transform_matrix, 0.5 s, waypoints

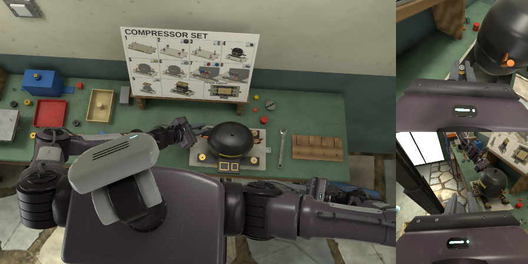R 175 -368 250, 19 90 -40, 98 -21 0, 24. L 437 -102 64, 40 -75 -53, -88 -48 0, 12. Base. Camera -10 -103 1339, 32 2 -95, 5 -100 0
right matrix: 0.083 0.979 0.189 0.175 0.394 -0.206 0.896 -0.368 0.916 0.000 -0.402 0.250; gripper: 0.024
left matrix: 0.254 -0.880 0.402 0.437 -0.462 -0.476 -0.749 -0.102 0.850 0.004 -0.527 0.064; gripper: 0.012
base: 0.000 0.000 0.000

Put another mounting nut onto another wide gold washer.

right matrix: 0.083 0.979 0.189 0.175 0.394 -0.206 0.896 -0.368 0.915 0.001 -0.403 0.250
left matrix: 0.345 -0.758 0.553 0.436 -0.397 -0.652 -0.646 -0.102 0.850 0.003 -0.526 0.060; gripper: 0.010
